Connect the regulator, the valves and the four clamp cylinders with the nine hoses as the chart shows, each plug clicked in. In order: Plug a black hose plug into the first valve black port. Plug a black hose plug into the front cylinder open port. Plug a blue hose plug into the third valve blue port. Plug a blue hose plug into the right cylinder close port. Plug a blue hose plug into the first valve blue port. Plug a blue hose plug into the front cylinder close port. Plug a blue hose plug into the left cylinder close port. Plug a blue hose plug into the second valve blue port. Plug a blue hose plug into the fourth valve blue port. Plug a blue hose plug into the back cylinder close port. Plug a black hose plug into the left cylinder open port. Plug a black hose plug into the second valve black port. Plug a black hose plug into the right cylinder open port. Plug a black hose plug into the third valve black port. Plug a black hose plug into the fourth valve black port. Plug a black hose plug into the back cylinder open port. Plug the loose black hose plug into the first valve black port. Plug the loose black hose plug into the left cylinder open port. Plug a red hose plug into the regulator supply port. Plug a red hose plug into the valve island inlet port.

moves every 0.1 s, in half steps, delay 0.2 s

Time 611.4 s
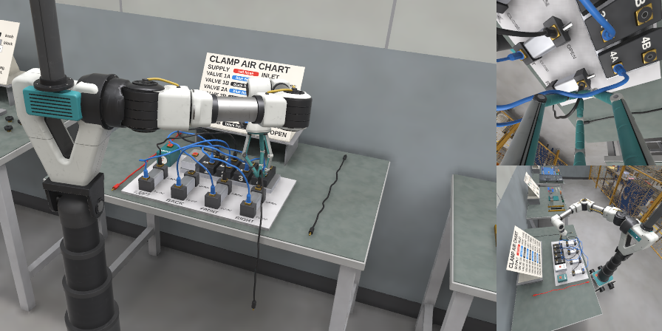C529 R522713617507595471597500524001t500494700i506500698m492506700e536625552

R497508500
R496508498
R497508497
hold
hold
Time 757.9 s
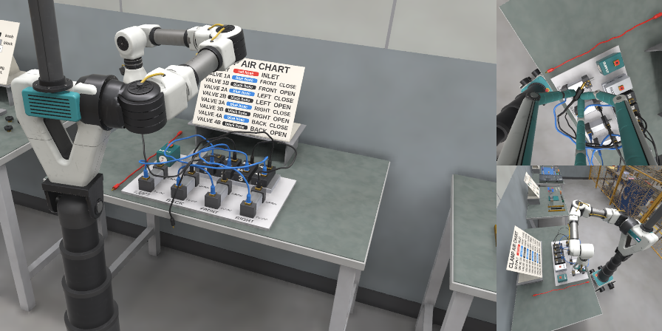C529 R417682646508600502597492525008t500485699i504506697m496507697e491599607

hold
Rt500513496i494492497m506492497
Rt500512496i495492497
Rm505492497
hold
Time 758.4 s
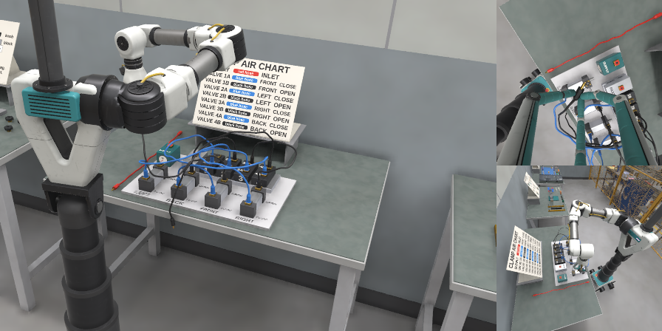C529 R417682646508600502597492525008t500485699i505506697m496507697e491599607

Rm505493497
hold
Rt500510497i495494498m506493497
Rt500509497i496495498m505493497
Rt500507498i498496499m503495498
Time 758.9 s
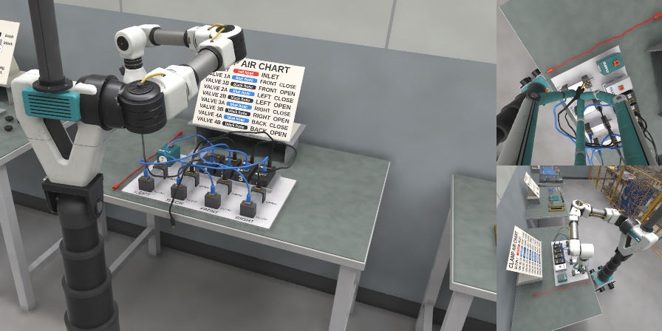C529 R417682646508600502597492525007t500486699i505506697m495507698e491599607

hold
Rm503495498
Ri498496499m500499500
Rt500496502i505502502m493504503
hold
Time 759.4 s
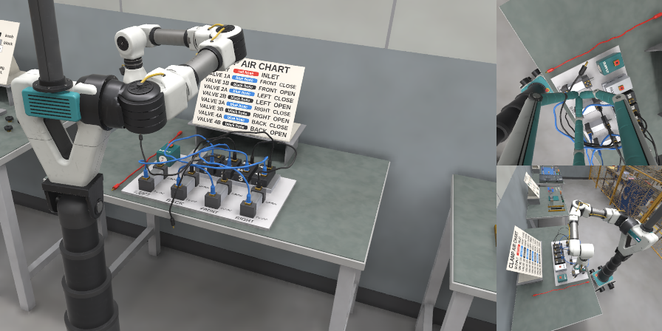C529 R417682646508600502597492525001t500492697i506504697m496502696e491599607

Rt500496502
hold
hold
hold
hold
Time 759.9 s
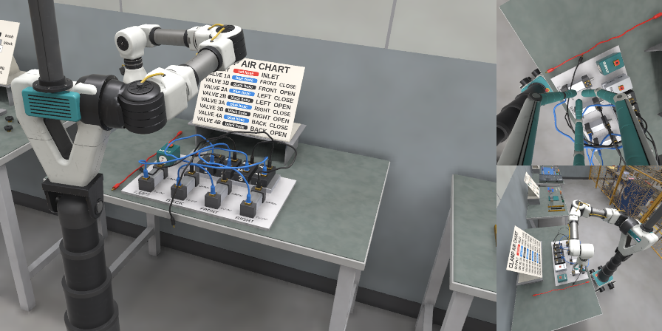C529 R417682646508600502597492525012t500487699i510506699m489506699e491599607

hold
R494514505497500497500i501501500m500501500
R490532513495498497500t500498500i502501500m498502500
R482560525489496493500
R472580535485496491500t500497500i503501500m498501500
R469592541484494490500
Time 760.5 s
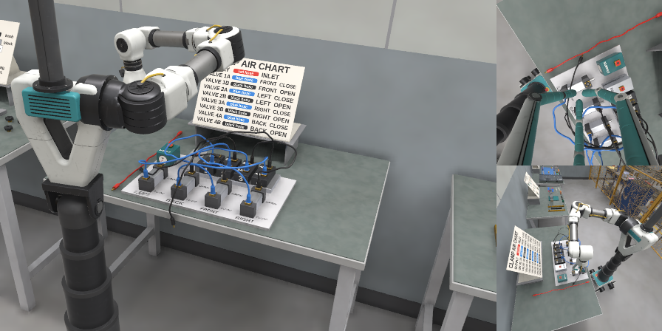C529 R417685647509600500596491525015t500486700i512507699m488507699e489600608

R468596544484494490500t500498500i502501500m498501500
R471596544484494490500
R476596543484494490500t500498500i502502500m498501500
R474596541484494490500
R475592539485494491500
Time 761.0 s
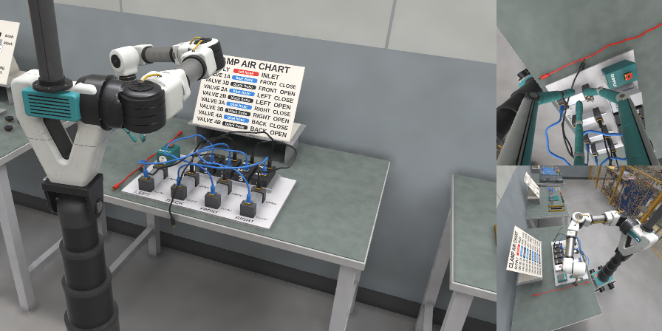C529 R412702654515598489595489530020t500483700i514508699m485508699e475611616

R477584532489496493500
R482574525493496495500
R489564519497498497500
R493558513
R496546508
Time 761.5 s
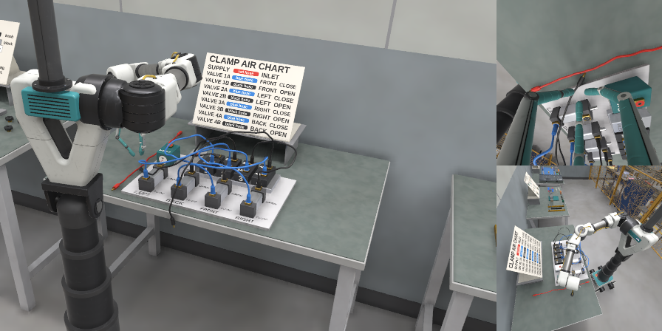C529 R408722662522595479593486535024t500482700i516510699m484509699e457625621

R498534504
R498520501
hold
hold
hold
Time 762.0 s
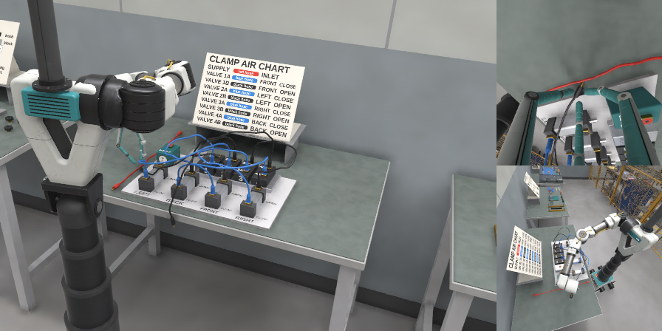C529 R408730664522595479593486535024t500482700i516510699m484509699e452631620

hold
R500502497
R502506496
R505514493
R507518492
R507520492
R508520494
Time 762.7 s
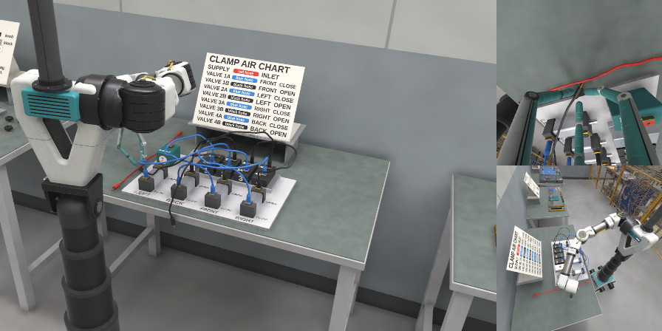C529 R408731664522595479593486535024t500482700i516510699m484509699e452632620

R508520494
R508520494
R507516492
R505514493
hold
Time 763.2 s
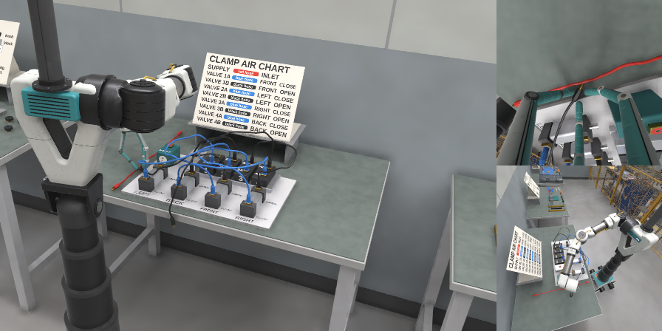C529 R410736663522595479593486535024t500482700i516510699m484509699e454634620

hold
Rt500502499i498499499m501499500
Rt500507498i493495498m507496499
Rt500513496i485491495m515492495
Rt500521492i475485489m527485489
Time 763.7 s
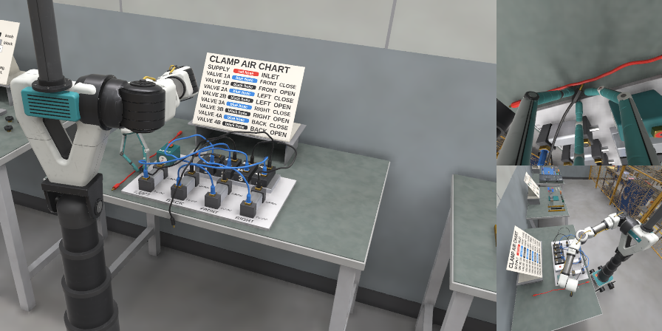C529 R411738662522595479593486535023t500482699i516509699m485508698e454635620

R499504498500500500500t500526489i473482485m534480483
Rt500527488i482482489m529480485
Rt500529488i485481491m525480487
Rt500528489i486480492m524480488
Rt500527489i487479491m523479487
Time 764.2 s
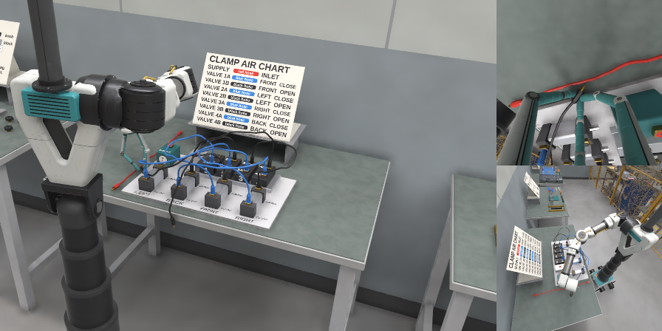C529 R411738662523595479593486535007t500486698i501507694m493507696e454635620

hold
Ri487478491m523478488
hold
R496502498i489477491m522478488
R495494497
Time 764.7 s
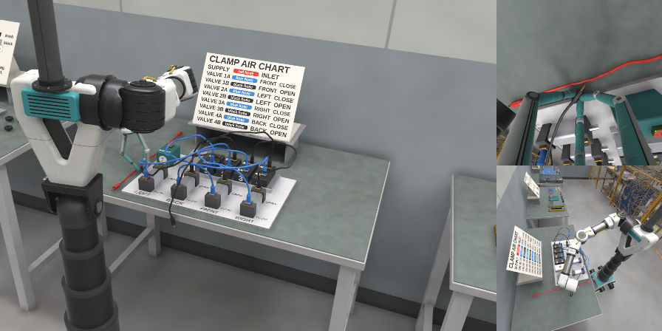C529 R411738662523595479593486535007t500486698i501506695m493506696e454635620

R493482495
R493462495i490477491m520478488
R494444492500498500500t499523492i499483497m509483494
R487426484500490503500t499522492i501484498m507484495
R480416475501482504500
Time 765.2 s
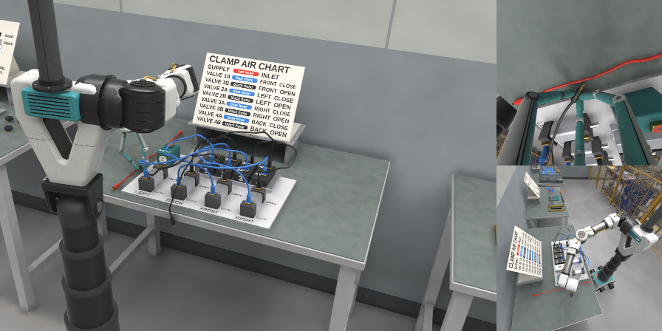C529 R411734662522595479593486535006t500484699i503504695m494504696e455634620

R470406465499470506500t500521492i486490492m516490492e523434502
R463398458501464507500
R455392451499458508500
R454392447499456508500t500520493i487488493m516487492
R462394443499454508500
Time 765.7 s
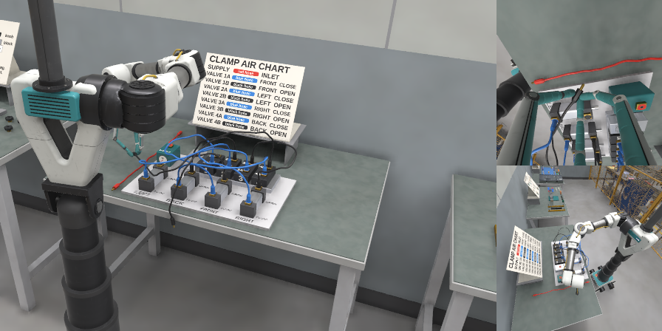C529 R406717656522596484586489550007t500485698i503506696m495506697e460622620

R469396440499454508500
R478398438500454510500
R487400439499456511500
R493402441499456511500
R497402443498456510500
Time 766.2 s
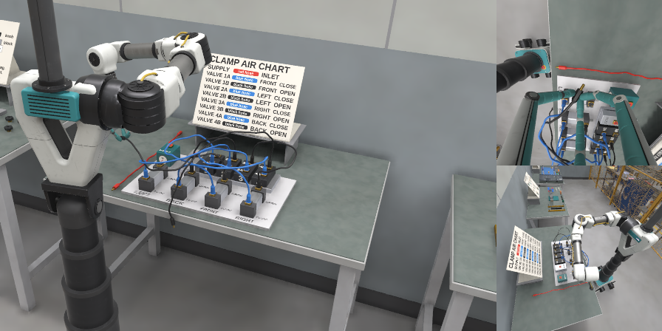C529 R399696645520598491566493575007t500485698i503506696m495506697e465609619

R499400444498454510500m516488492
R499402442498454510500
R501408440498454510500i487488493
R504418438499454508500
R506444434498454504500e532472482
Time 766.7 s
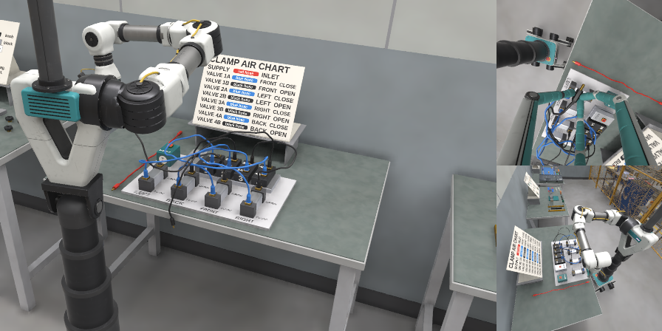C529 R398678635514599496541498591007t500485698i503506696m495506697e473598615

R506472428497454503500e526484487
R508502424497454500500
R508522421496454498500
R508532421496454498500
R510534420496454495500
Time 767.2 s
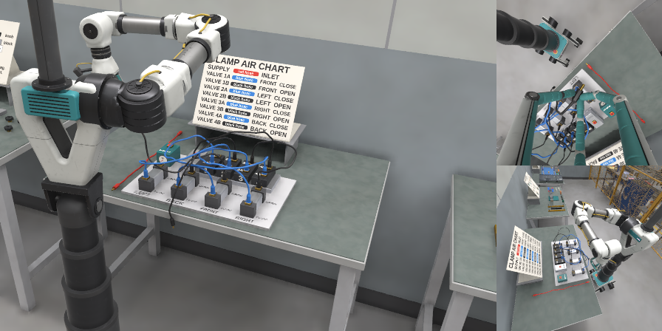C529 R400668621511599500506499600007t500485698i503506696m495506697e479593612

R511534419497454497500
R512534416496454495500
R514546419496456495500
R515564426495460494500e496532508
R515592436494464492500e490546513
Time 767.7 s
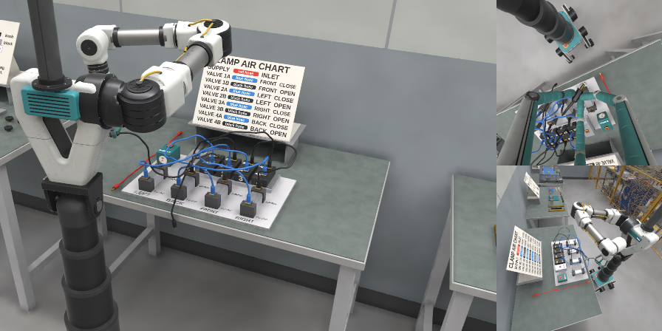C529 R403675604513599502474502596007t500485698i503506696m495506697e481596612

R516612446492468491500
R518624455492472491500
R518628462492472491500t500522492i485487492m517487491
R518628462492474491500
R517628461492474491500t500524491i482486490m521485489
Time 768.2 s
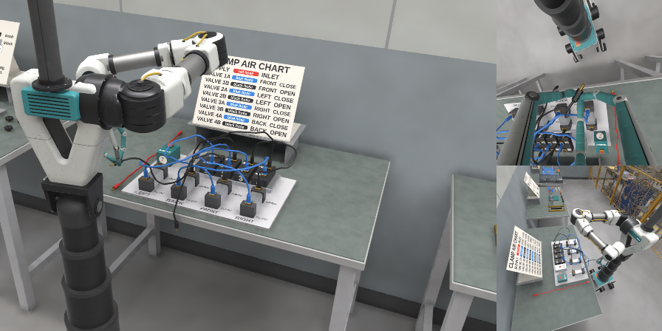C529 R407693593518598502453507588007t500485698i503506696m495506697e477606615

R514622466494476489500t500527490i479484488m524483487
R513612474494480489500t500528489i477482487m525482485
R511600486497486490500
R511590494498492488500t500524491i481484489m521484488
R511584501501494489500t500519493i488488493m515488492
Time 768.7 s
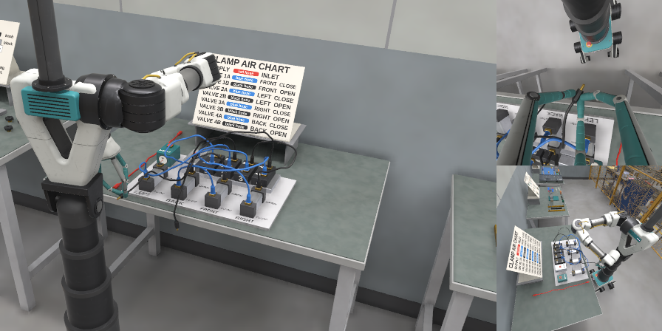C529 R411719586525597500439515578006t500486698i503506695m495506697e471623617

R511580507501496489500i487488493
R508568507500496490500
R507554505499498493500
R503532503
hold
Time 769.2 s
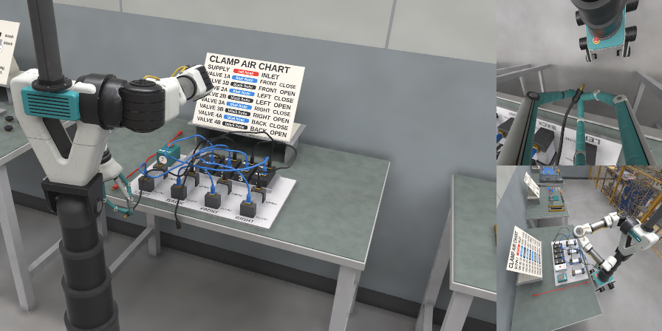C529 R414738587533594501437522574007t500485698i503506696m495507696e465633618

hold
hold
hold
hold
hold
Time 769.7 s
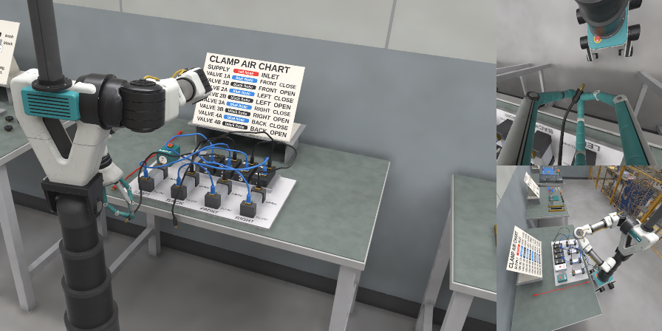C529 R415741587534594501436522574007t500485698i503506696m495507696e464636618

hold
hold
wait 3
Rt500516495i489490495m512490494
Rt500506498i496496498m505496498
Rt500499500i501500500m499500500
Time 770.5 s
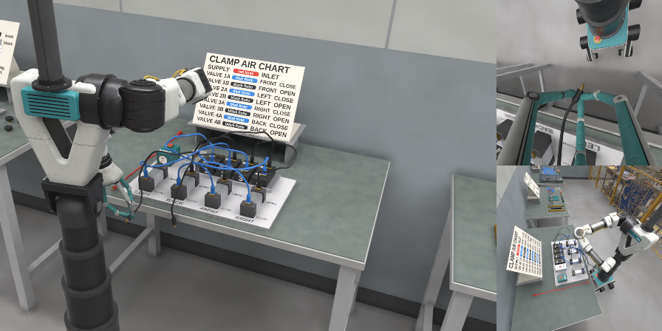C529 R415741587534594501436522574007t500485698i503506696m495507696e464636618

Rt500499500i501500500m499500500
Rt500499500i501501500m498500500
Rt500498500i501501500m499500500
Rt500495500i505503500m494503500
Rt500491500i511504502m488504501
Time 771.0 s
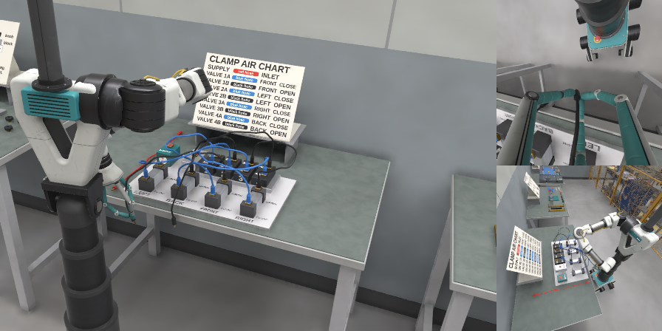C529 R415741587534594501436522574012t500483699i506508696m493508697e464636618

Rt500494501i512504503m489503502
Rt500498501i509502502m493502502
Ri505501501m497501501
R494496499500496500500
R491492502500490500500m499500500
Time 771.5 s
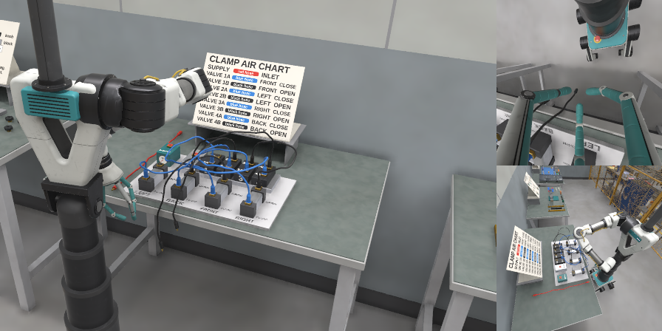C529 R415741587534594501436522574034t500475700i519512699m481512699e465636618

R485488507500482503500
R482484512499476506500i501500500
R480482514499470508500
R480480514499468508500
R480480514499468508500
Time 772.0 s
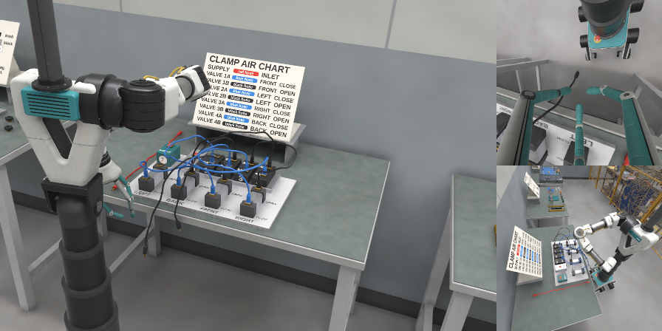C529 R413739589532595504429521567035t500476700i521512699m480512699e463634618

R479480515499470506500
R481482515499474506500
R483486511499480506500
R489490506500486503500
hold
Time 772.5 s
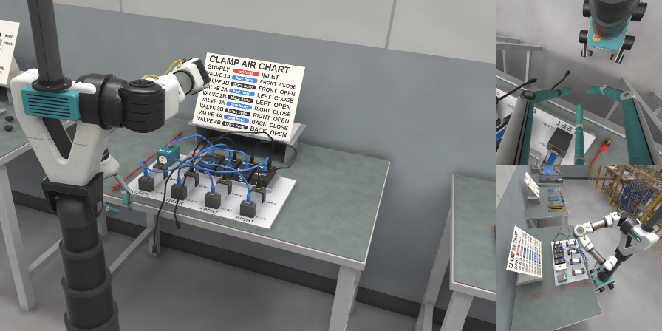C529 R409736592526596509416518552035t500476700i521512699m480512699e463628619

hold
hold
hold
hold
hold
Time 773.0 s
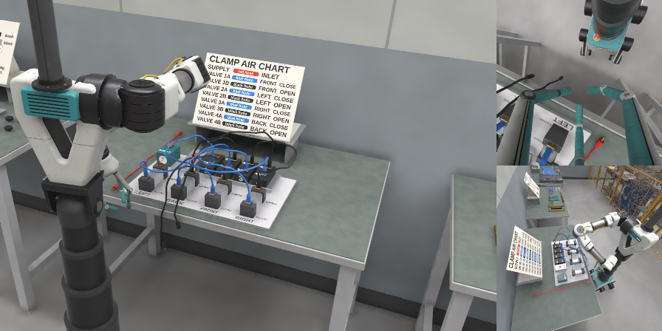C529 R408735593524597510413517546036t500476700i521512699m480512699e463627619

hold
R499500498
hold
hold
hold
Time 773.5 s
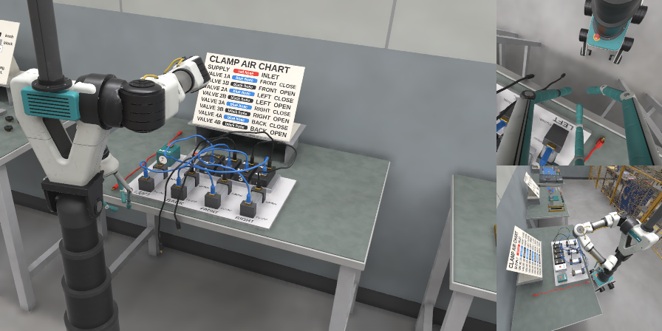C529 R408735593524597510413517546036t500476700i521512699m480512699e463627619

hold
hold
hold
hold
hold
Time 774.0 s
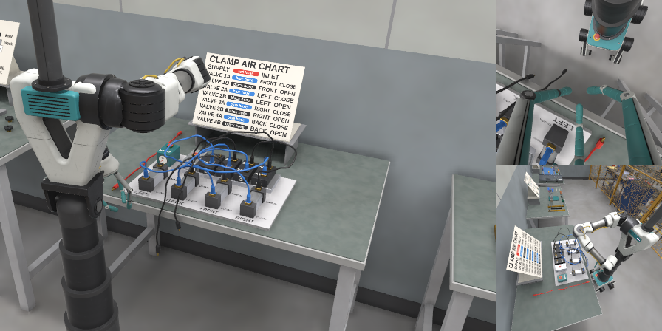C529 R408735593524597510413517546036t500476700i521512699m480512699e463627619

hold
hold
hold
hold
hold
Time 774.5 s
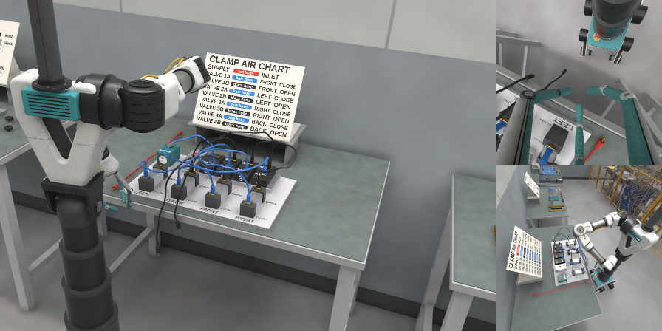C529 R408735593524597510413517546036t500476700i521512699m480512699e463627619

hold
hold
hold
hold
hold
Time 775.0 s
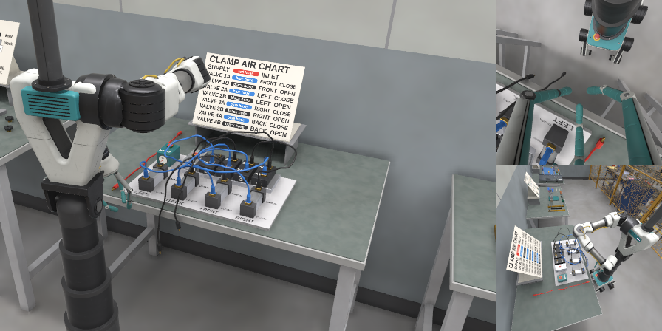C529 R408735593524597510413517546036t500476700i521512699m480512699e463627619

hold
hold
hold
hold
hold
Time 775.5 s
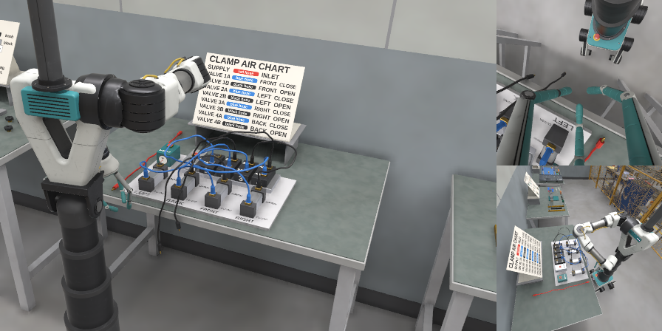C529 R408735593524597510413517546036t500476700i521512699m480512699e463627619

hold
hold
R507508492502494499500
R517520486503486497500
R531536478505474496500
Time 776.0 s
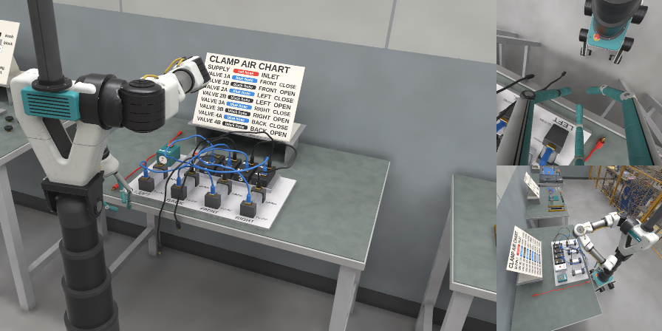C529 R408735593524597510413517546036t500476700i521512699m480512699e463627619

R540546473509464495500
R546554471509458495500
R549556471511456494500
R549556471511458494500
R550556470509458492500
